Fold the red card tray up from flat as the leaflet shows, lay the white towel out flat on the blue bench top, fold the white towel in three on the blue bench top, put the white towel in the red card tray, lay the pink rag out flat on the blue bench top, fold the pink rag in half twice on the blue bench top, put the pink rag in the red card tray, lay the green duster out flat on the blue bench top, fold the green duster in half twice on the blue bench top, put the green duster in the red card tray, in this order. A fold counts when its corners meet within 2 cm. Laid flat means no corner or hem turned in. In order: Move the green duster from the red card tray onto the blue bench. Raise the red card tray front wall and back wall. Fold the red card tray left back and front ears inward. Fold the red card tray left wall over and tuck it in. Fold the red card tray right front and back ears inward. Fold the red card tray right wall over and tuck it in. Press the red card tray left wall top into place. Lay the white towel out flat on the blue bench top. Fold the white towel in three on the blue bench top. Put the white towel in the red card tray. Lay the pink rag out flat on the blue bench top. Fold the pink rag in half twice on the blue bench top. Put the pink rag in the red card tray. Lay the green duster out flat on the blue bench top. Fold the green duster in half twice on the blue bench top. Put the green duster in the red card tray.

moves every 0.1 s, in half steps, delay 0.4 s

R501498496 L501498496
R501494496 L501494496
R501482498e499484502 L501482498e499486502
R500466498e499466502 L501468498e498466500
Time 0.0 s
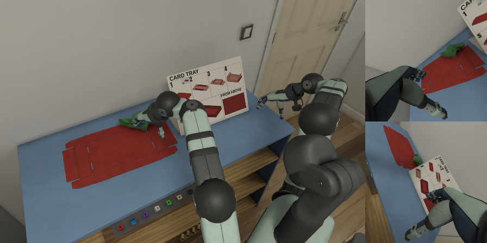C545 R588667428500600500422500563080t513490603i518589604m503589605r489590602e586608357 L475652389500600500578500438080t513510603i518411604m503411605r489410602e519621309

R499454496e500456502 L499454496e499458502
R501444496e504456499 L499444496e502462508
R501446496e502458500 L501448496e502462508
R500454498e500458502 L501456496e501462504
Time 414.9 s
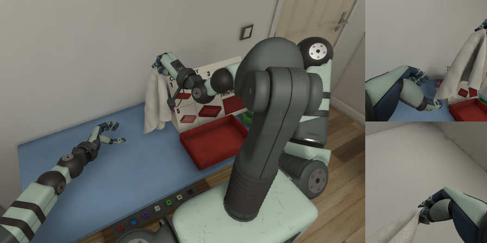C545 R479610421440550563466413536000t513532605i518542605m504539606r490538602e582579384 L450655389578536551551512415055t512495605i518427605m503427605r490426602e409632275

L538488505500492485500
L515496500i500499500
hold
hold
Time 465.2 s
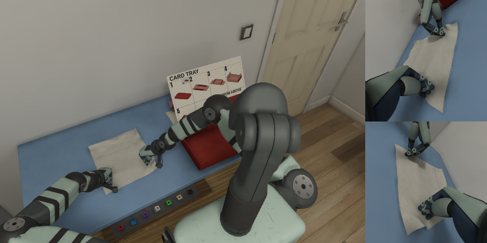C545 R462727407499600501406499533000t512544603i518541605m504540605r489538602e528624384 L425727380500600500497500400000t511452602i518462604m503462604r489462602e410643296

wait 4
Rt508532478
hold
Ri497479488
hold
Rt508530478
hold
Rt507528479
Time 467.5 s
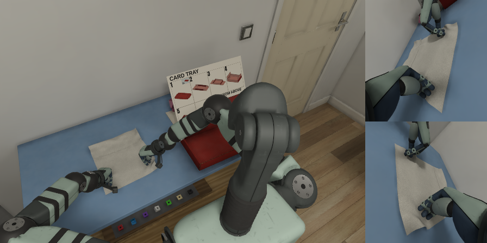C545 R462727407499600500406499533000t512554599i518540604m504534602r489538602e528624384 L425727380500600500497500400000t510448600i518463604m504466602r489462602e410643296

R506480499t507522484i497481489m500496497 L502478500t508476483i497519489
R503482497t504509494i498489495m500502500r500504500 L506480499502502500500t505489493i498510495m500499500r500496500
R505492495500498502500t502494502i499497499m500505502r500503500 Lt503504501i499502499m500496502r500497500
R505496495t501481505i500506501m499511504r500507500 L504496499502504500500t502517505i500494501m500490504r500494500
R505498497500498502500t501484505i500501500m499508504r500502500 L504496501502504501500t502513505i500498501m499493504r500499500
R505498497501498504500t501481505i500505500m499511504r500505500 L504498499502504501500t501515505i500495501m499490504r500497500
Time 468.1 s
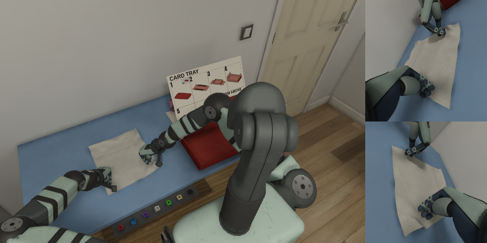C545 R462724407500600500406500533000t512554599i518540604m504534601r489539602e529621383 L425724380500600500497500400000t510448600i518461604m504466602r489461602e410642295

R505498497501498504500t501485505i500504501m499510504r500501500 L505498497502504500500i500495501
R505498497500496502500t501482505i500507501m499511504r500505500 L505498497502504500500t501517504i500493500m499490503r500495500
R505498497500496502500t501484506i500506502m499512505r500502500 L505498497502504500500t501512504i500498500m499491505r501500500
R505498497t501480506i501510502m499514505r500505500 L505498497502504500500t501515504i500494500m499488505r500498500
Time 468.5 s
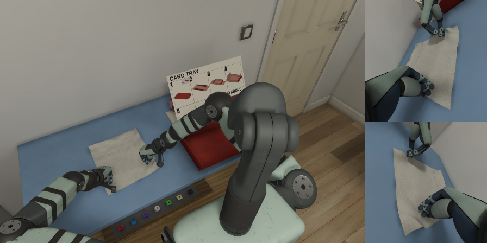C545 R463724406498600501405498532000t512549599i518540604m504534600r489544602e530621383 L425723380500600502494502400000t511452601i518459605m504466601r489457602e410642294

R505498497500498502500t501483506i500508503m499513506r500501500 L505498497502504500500t501514505i500494502r500500501
R503496497503498503500t501479506i501511503m499515506r500504500 L505498497502504501500t501518505i500491502m499489505r500496500
R503498497t501476507i501515503m499518507r500506500 L505498497502502501500t501521505i500488502m499485505r500493500
R504504499t501472506i500516502m499521506r500509500 L503502497502502500500t501525505i500486501m499482505r500492499
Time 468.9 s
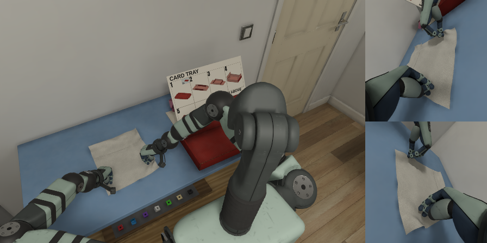C545 R463724406497600501405497530000t512548598i518540603m504535599r489548602e530621384 L426723380500600503491503400000t511453600i518460604m504466600r490455602e409642293

R504510499t500469507i500520503m499526507r500509500 L503508497t501528505i500483502m499477506r500491500e499514502
R504512501t500466507i500522504r500510500 L501512498t501531507i500481503m499473508r500490500
R504512499t500463508i501524505m499528509r500511500 L502512500t501534507i501479504r500489500
R502510500t500462508i500525505r500510500 L502510500t501537508i501477505m499471510r500488500
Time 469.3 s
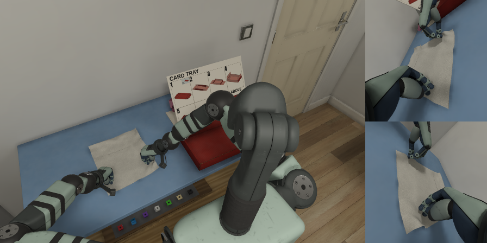C545 R463724405495600502404495529000t512548597i518541602m504537597r489554602e531621384 L427724379500600505489505401000t512453598i518459602m504465597r490448602e409643292

R502506500i500522503m500523507r500507500 L504508499i499480502m500477506r500490500
Rt500486501i499509500m500511501 Lt500514500i499490500m500488500r500494500
Rt499489500 L501506496t499512500m500494500
Rt499489500 Lt498512500
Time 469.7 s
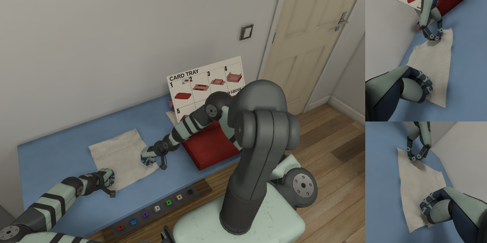C545 R463726406495600502404495529025t513522604i519561606m503559604r489567602e530622385 L426726379501600505489505401024t513478604i518440605m503442605r490436602e409645292

Rt498489500 Lt497512500
Rt497489500 Lt497512500
R506506499500498500500 L500506494t496512500
Rt496490499 Lt496512500
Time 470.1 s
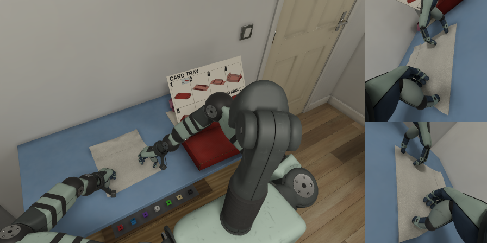C545 R463726406495600502404495529044t515512604i518570606m503570605r489570602e530623385 L427726380501600505489505401043t515487604i517430605m503430605r490430602e409645293

Rt496490499 Lt496512500
Lt495511500
Rt495490500 Lt495511499
Rt498499501i500498500m500498500r500498500 Lt497502500i500501500r500503500
Rt498503501r500495500 Lt498492500i500505500m500503500r500506500
Rt499517498i500490499m500495499r500494500 Lt498501500i500501500m500502500r500501500
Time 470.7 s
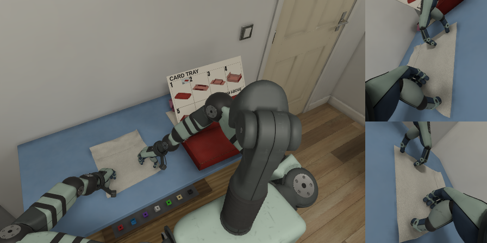C545 R463726405495600502404494528048t514509604i518570606m503570605r489570602e530623385 L427726380501600505489505401048t514491605i517430605m503430605r490430602e409645293

Rt498500500i500499500m500499500r500499500 Lt498499500i500501500r500499500
R505506503500500500500t498498500r500502500 Lr500498500
Rt498492500
Rt498492500
Rt498496500i500498500m500498500r500498500 Lt498499500i500502500m500502500r500502500
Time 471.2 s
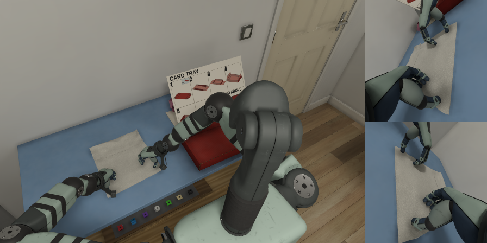C545 R463726405495600502404495528036t514517604i518564605m503567605r489565602e530623385 L427726379501600505489505401042t514488604i517433605m503432605r490433602e409645293

Rt499501500m500499500r500495500 Lt498496500r500505500
Rt499508499i500495499m500498499r500494500 Lt499487498i500508499m500504499r500506500
Rt499500501i500499500m500499500r500499500 Lt498500500i500501500m500501500r500501500
Rt499497501r500502500 Lt498501500
Rt499495501 Lt499505501
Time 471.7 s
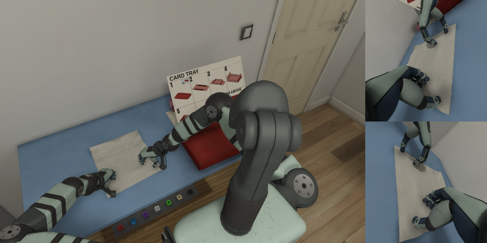C545 R463726405495600502404495528039t514514604i518567606m503567605r489567602e530623385 L427726379501600505489505401042t515488604i517433605m503433605r490433602e409645293

Rt498495501 Lt499505501
Rt499499500i500498500m500497500r500498500 Lt499502501r500503500
Rt499504500i500496500m500499500r500494500 Lt500492499i500506499m500503499r500506500
Rt499500500i500498500m500499500r500498500 Lt501482496i500511498m500506498
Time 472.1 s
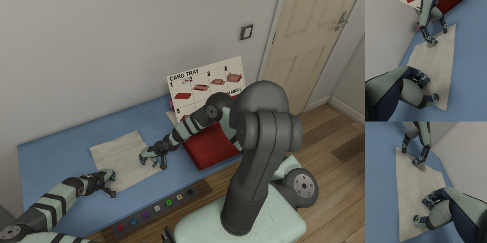C545 R463726406495600502404495528036t514517604i518565605m503565605r489565602e530623385 L427726379501600505489505401035t514483604i517435605m503435605r490435602e409645293

Rm500499500 Lt501476493i500514497m500508498
Rt499498500 Lt501484495i500509498r500503500
Lt500496500i500503500m500504500r500504500
Lt499505503i500499501m500502501r500505500
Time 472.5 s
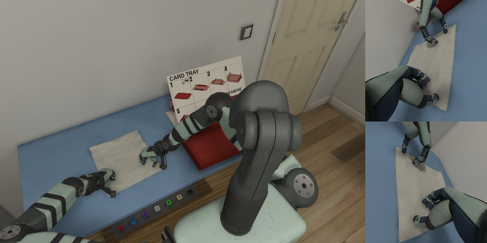C545 R463726405495600502404495528033t513518604i518562606m503564605r489562602e530623385 L427726379501600505489505401026t514478603i517440604m503437604r490440602e409645292

Rt499502500i500498500m500497500r500497500 Lt499507504i500498502r500503500
Rt500511498i500492498m500497499r500494500 Lt499510503i500496502m500499501r500499500
Rt501524493i500485496m500493498 Lt499513503i500494502m500498501r500495500
Rt503531489i500482495m500491498r500495500 Lt499514503i500494501m500497501r500494500
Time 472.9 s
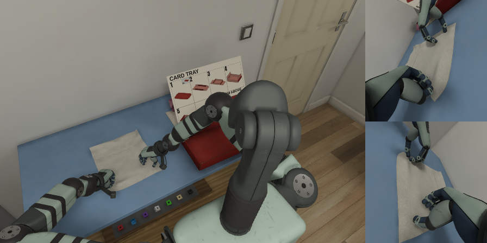C545 R463726406495600502404495528033t513517604i518563606m503563605r489563602e530623385 L427727379501600505489505401007t514465601i517448603m503443604r490444602e409645292

Rt502519494i500489498m500493499r500496500 Lt499513502i500495500r500496500
Rt500502500i500498500r500495500 Lt499513502
R501498498t499496503i499498500m500499501r500494500 Lt499512501i500499500
Rt499494503i499499500r500494500 Lt499511501
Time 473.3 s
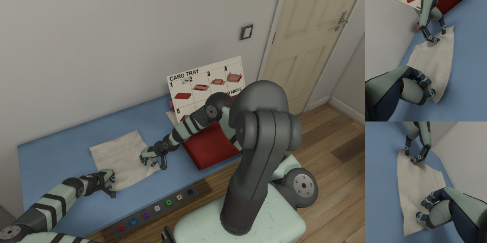C545 R464727406495600502404495528004t514536599i518549602m503556603r489557602e530623385 L427726379501600505489505401019t514473603i518442605m503441605r490441602e409645292

Rt499494503i500500501r500497500 Lt500502501i500503500m500502500r500502500
Rt499491503i500504502m500502501r500502500 Lt501491499i500504499m500503499r500506500
Rt499488503i500508502m500505501r500507500 Lt502478494i500510497m500506498
Rt500488502i500509501m500505501r500508500 Lt503468488i500515495m500508497
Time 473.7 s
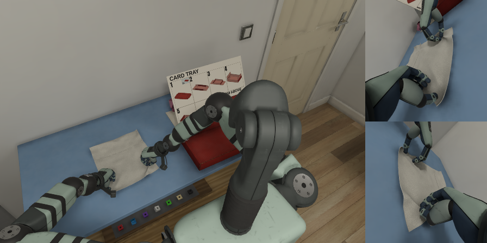C545 R464727406495600502404495528001t514536601i517548603m503553604r489551603e530623385 L427726379501600505489505401029t513481604i518440605m503440605r490439602e409645292

Rt500488502i500507501 Lt499505501i500498501m500499501r500498500
Rt500489502 Lt498518505
Rt500490502i500501500 Lm500494503
Rt500491501 Lt499515503i500495501m500495502
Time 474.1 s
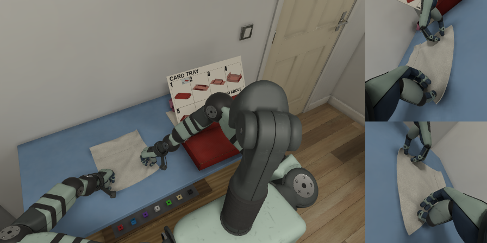C545 R463727406495600502404495528015t513528603i517555605m503556605r489555603e530623385 L427727379501600504489504401003t514464600i518449603m503446603r490445602e409645292

Rt500498501i500497500m500498500r500498500 Lt500506501i500501500m500501500r500502500
Rt500505500i500497500m500499500r500495500 Lt501498500r500505500
Rt501517496i500491498m500496499r500494500 Lt501490498i500505499m500505498r500506500
Rt503528489i500486495m500493497 Lt502483496i500508498m500505498
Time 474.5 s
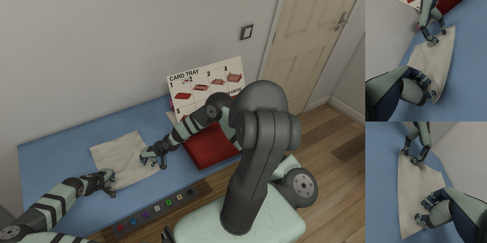C545 R463726406495600502404495528024t513521604i517558605m503558605r489558603e530623385 L427726379501600505489505401021t512476604i518443605m503441606r489442602e409645292

Rt500501500i500499500m500499500r500501500 Lt502482494i500510497m500505498
Rt499489503i500506502r500503500 Lt500509502i500498501m500499501r500497500
Rm500504502 Lt498517504
Rt499490503i500507502 Lt498516504i500493502m500496502
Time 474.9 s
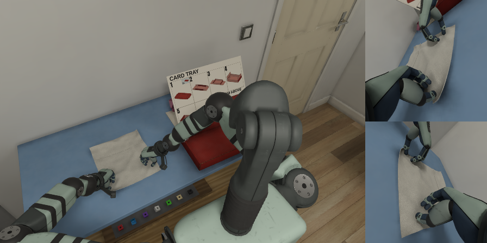C545 R464727405495600502404495528004t514534601i517549603m503554604r489553603e530623385 L427727379501600505489505401010t513469602i518447604m503445604r489447602e409645292

Rt499492502 Lt499511503i500496501m500497502
Rt500493502i500501500 Lt500508502i500499500m500499500
Rt500493501 Lt500508502
Rt500493501 Lt500508501
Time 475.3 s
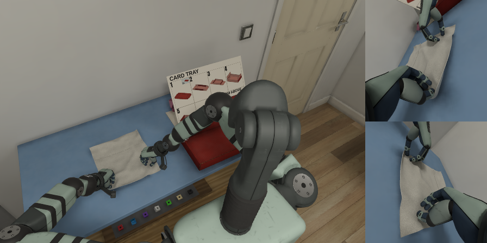C545 R463726406495600502404495528015t513527603i517555605m503555605r489555603e530623385 L427726379501600505489505401014t513472603i518446605m503445605r489445602e409645292

Rt500493501 Lt500508501m500501500
hold
Lt500507501
hold
Rt500500501i500497500m500498500r500498500 Lt500501501i500502500m500502500r500502500
Rt500507498i500495499m500498499r500495500 Lt500496500r500504500
Rt502520493i500488496m500494498r500494500 Lt500501500i500499500m500501500r500503500
Rt503528488i500484494m500491497r500495499 Lt500498500i500501500m500501500r500501500
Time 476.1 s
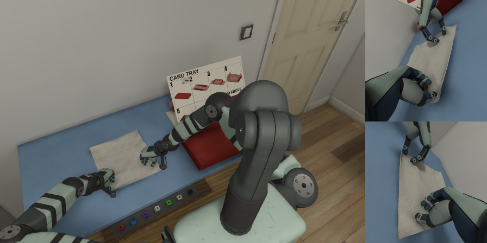C545 R463726406495600502404495528019t513524604i517556605m503556605r489556603e530623385 L427726379501600505489505401019t513477604i518445605m503445605r489445602e409645292

Rt502519492i500489496m500494498 Lt501489497i500506499m500503499r500502500
Rt499487505i500507503m500503502r500500499 Lt500502500i500499500m500501500
Rt499487506i499504503m500503503r500502500 Lt500500501i500501500m500502500
Rt500491504i499504502m500502502r500499500 Lt500499500i500501500m500501500r500502500
Rt500494502i500502501r500501501 Lt502484494i499511496m500505498r500503500
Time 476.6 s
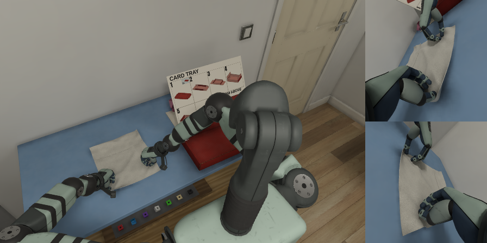C545 R463727405495600502404495528000t513541599i518546603m503548603r489550602e530623385 L427726379501600505489505401016t513475604i518446605m503447605r489448602e409645292

Lt504471485i499519492m501509496r500504500
Rt500497501i500499500m500498500r500499500 Lt504470482i499519491m501510495
Rt500503499i500496499m500498499r500495500 Lt503477486i500515493
Rt501512496i500492497m500496498r500494500 Li500516492r500501500
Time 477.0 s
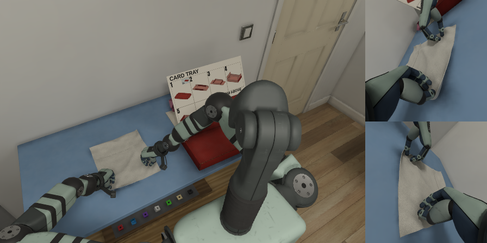C545 R463727406495600502404495528005t513532603i517549605m503550605r489550602e530623385 L427726379501600505489505401008t513470603i518449605m503449605r489450602e409645292

Rt502518492i499489495m500495497 Lt503481488m500509496r500502500
Rt503521489i499488494m501494497 Lt504480487i500518492
Rt505526483i499483491m501493496 Lm500509497r500502500
Rm501493497 Lm501510496r500502500
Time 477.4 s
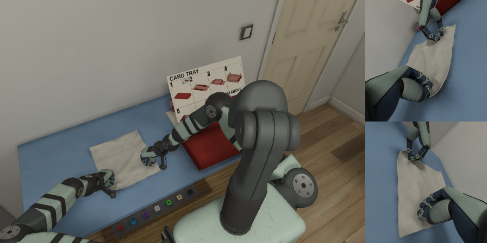C545 R463727406495600502404495528002t513533603i517548605m503549605r489548602e530623385 L427727379501600505489505401000t514457599i517454603m504452603r489453602e409645292

Rt501490505i501503502m500502503r500497500 Lt504480487i499519491r500502500
Rt501492505i500500502m499500503r500494500 Lm500507497r500502500
Rt501495505m499499502 Lt499511506i500498502m499497503r500502500
Rt501500502i500497500m500496500 Lt500508506i500501502m499500503r500505500
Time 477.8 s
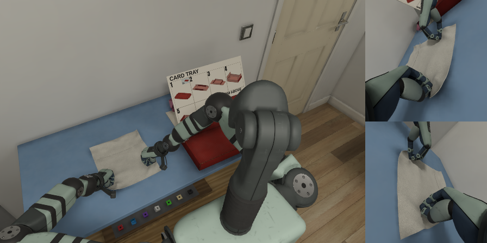C545 R463727406495600502404495528000t512543599i517545603m504545603r489544602e530623385 L426727379501600505489505401000t513456598i518455604m503456603r489455602e409645292

Rt501503501i500495500m500495500 Lt500506505i500502501m500502502
Rt501504500i500494499m500495500 Lt500501503i500505500m500504501
Ri500494499m500494500 Lt500497501i500506498m500505500
Rt502509497m500497498 Lt501496500i500507498
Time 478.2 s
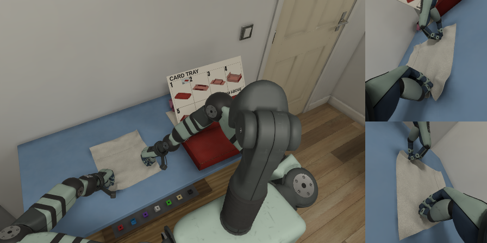C545 R463726406495600502404495528000t512537604i517545606m503545605r489539603e530623385 L427726379501600505489505401000t512459601i518454605m503457604r489458602e409645292

Rt504525490i498487494m501493496 Lt502485495i499511496m501506498
Rt506537479i497479489m501490493 Lt504470486i497518492m502509495
Rt508541473i498475486m502488492 Lt507459473i496525485m502513492
Rt509538474m501488493 Lt508461474i495525486
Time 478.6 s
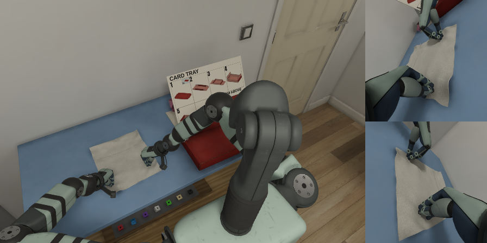C545 R463726406495600502404494528000t512536605i518543606m503541606r489538602e530623385 L427726379501600505489505401000t512463605i518456606m503460606r489462602e409645292

Rt509536475i498478487m501488493 Lt508466476m502510494
Lt508473480i496521487
Rt508532477i497479488 Lt508475481
hold
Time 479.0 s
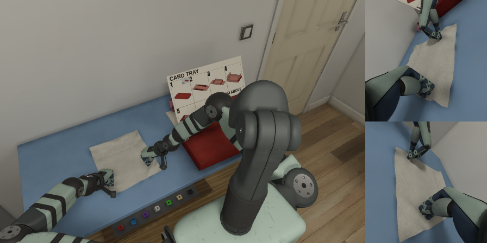C545 R463727406495600502404495528000t511544603i518540605m503540605r489538602e530623385 L427726379501600505489505401000t511453602i518460605m503466603r489462602e409645292

Rt508531478
Li496520488
hold
Rt508529479
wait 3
Rm501491495
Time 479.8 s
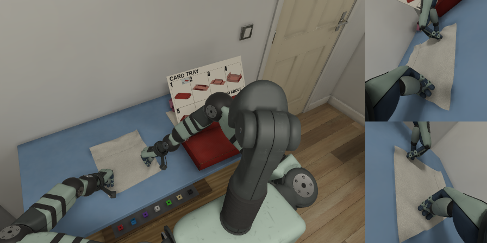C545 R463727406495600502404495528000t511550601i518540605m503539604r489538602e530623385 L427727379501600505489505401000t511447599i518462604m504468602r489462602e409645292

Rt508526481m501495497
Rt508525481
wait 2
Rt508523483
hold
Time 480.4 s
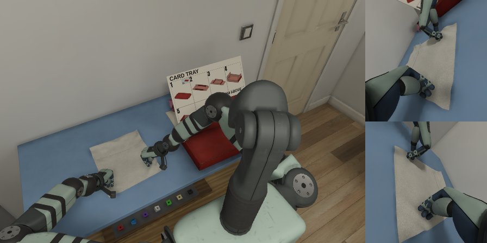C545 R463727406495600502404495528000t511554598i518539604m504533601r489538602e530623385 L427727379501600505489505401000t511447599i518462604m504468602r489462602e409645292

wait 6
R504494501 L502494500
R504486501 L502488500
R502480501 L502482501
R501480498 L504478501
R501480498 L502478500t507476482
R502482500t502484506i500503501m499508504r500504500 L502482500t501513505i499497501m499491503r500497500
R502488501t502482506 L502490500t501516505r500496500
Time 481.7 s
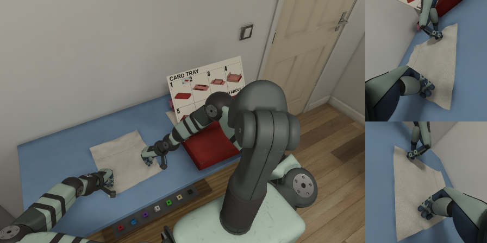C545 R464725406495600502404495528000t511555598i518539604m504533601r489538602e530621385 L426725379501600505489505401000t511447599i518462604m504468602r489462602e409644292

L502494500
Rt503500500i498492497m500504502 Lt502504501i499505498m500494503
Rt503505497i498490496m500503501 Lt503495497i499509496m500496502
Rt503507496i498489495m500502501 Lt504491495i499511495m500497502
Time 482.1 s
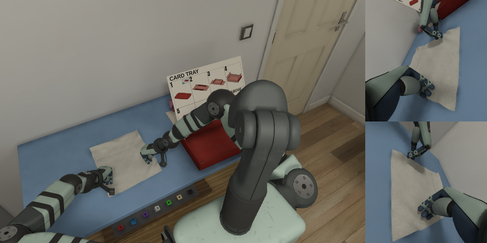C545 R464721406495600502404495528000t511552600i518541605m504534601r489540602e531619384 L427722379501600505489505401000t511450600i518459605m504466602r489461602e409643291

Rt503502499i500492497m500504502 Lt504490494i498511495m500498501
Rt503504498i499491496m500503502 Lt504488493i499512494m500499501
Rt501488506i498502501m499507504 Lt505489494i500511495
Rt500488505 Lt504492496i499509496m500498502
